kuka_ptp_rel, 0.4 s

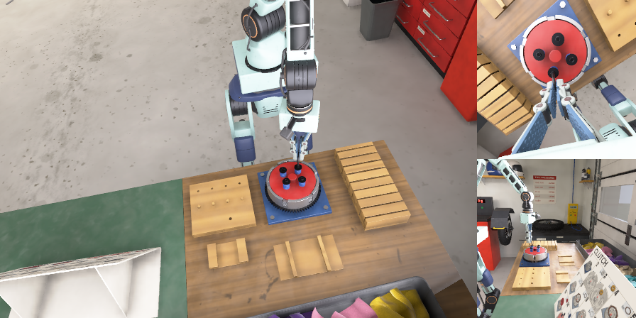R joints -28 21 -29 123 16 39 9, 419 20 139, -1 0 -100, -35 -94 0, 3. Torso joints 430. Base. Camera 1024 -134 903, -63 -2 -77, 13 98 -13

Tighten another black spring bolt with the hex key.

PTP_REL {A1 -6.56, A2 2.31, A3 -6.48, A4 -1.39, A5 4.68, A6 1.33, A7 29.67}
GRIP(0.0)
